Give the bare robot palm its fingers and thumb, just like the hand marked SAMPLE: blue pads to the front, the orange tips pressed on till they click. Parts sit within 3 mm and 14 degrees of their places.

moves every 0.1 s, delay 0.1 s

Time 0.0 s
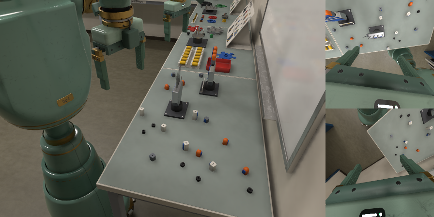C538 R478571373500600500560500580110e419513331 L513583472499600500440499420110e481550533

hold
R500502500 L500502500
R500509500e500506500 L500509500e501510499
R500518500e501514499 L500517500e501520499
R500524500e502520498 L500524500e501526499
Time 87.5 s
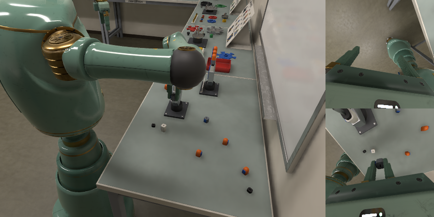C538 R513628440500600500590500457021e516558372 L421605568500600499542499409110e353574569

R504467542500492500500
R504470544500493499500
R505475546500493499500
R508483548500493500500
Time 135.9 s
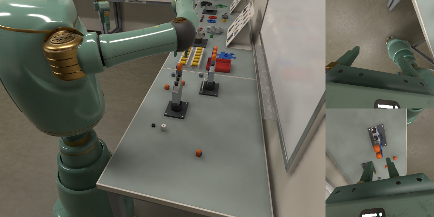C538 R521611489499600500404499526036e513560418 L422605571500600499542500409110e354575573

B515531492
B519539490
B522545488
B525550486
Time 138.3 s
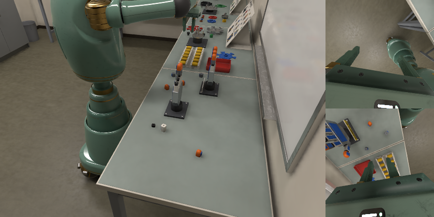C538 R536611567499600500409499542036e517560498 L451605664499600499526499404110e384575676

hold
hold
hold
R505510498500501500500
R511523496500502499500
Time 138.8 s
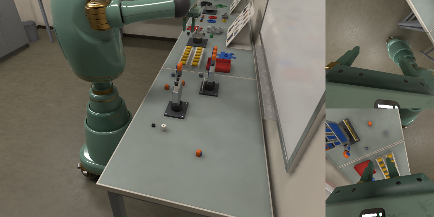C538 R536611567499600500409499542036e517561498 L451605664499600499526499404110e384575676

R517537494499504498500
R521545493499506498500
R523549492499507497500
R523550492499507497500
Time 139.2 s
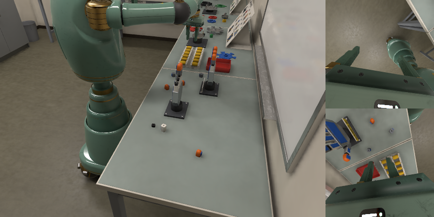C538 R544628564501600499412502548036e517571498 L451605664499600499526499404110e384575676

R522550492499507497500
R522551493499507497500
R521551493499507496500
R519549494499507496500
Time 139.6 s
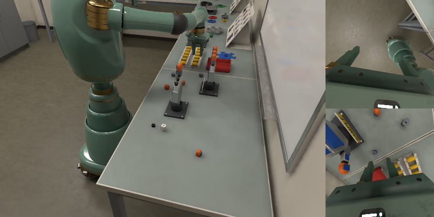C538 R554650561504600496418506557036e514584503 L451605664499600499526499404110e384575676

R514541495499505497500
R509530497500503498500
R504516499500501499500
hold
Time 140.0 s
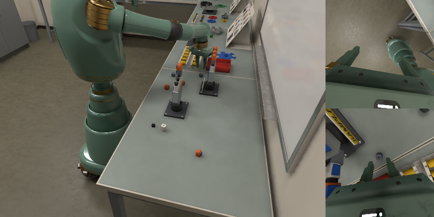C538 R559665559507600494422509562036e510591509 L451605664499600499526499404110e384575676

R500500500
hold
hold
R501508499500501500500
R501517499500502500500
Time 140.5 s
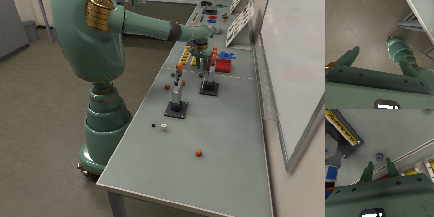C538 R559666559507600494422509562036e509592510 L451605664499600499526499404110e384575676

R501519499
R501516499500501499500
R500512500
R499509500
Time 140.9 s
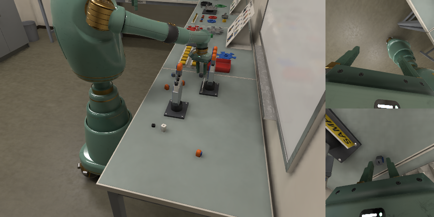C538 R560674558507600494424510564036e506595515 L451605664499600499526499404110e384575676

R499505500
hold
hold
R500499500500500500464
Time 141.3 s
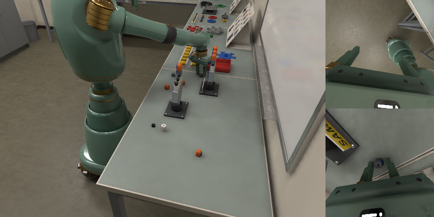C538 R559676558508600494424510564036e505596516 L451605664499600499526499404110e384575676

hold
hold
hold
hold
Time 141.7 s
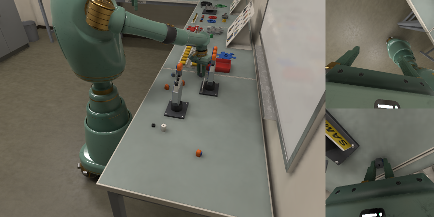C538 R559676558507600494424510564021e505596516 L451605664499600499526499404110e384575676

hold
R494491502
R488482503
R483477502
R480475503
